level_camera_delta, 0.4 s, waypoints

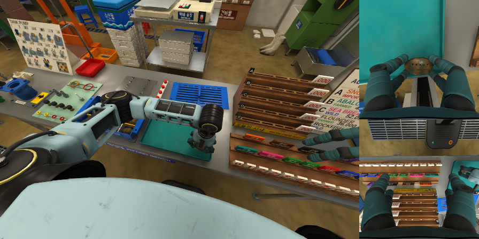R 359 260 70, 0 100 0, -97 0 25, 112, tips 19 -66 131, 19 66 131, -19 66 131, -19 -66 131. L 94 519 194, 0 100 0, 91 0 -41, 38, tips 19 25 131, 19 -28 131, -19 -28 131, -19 28 131. Base. Camera 573, 0 84 54, 100 0 0

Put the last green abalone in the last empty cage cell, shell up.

R500500500500500500500t500500500i500500500m500500500r500500500 L427461542499497501496t500498500i500502500m500503499r500497500 B500500500
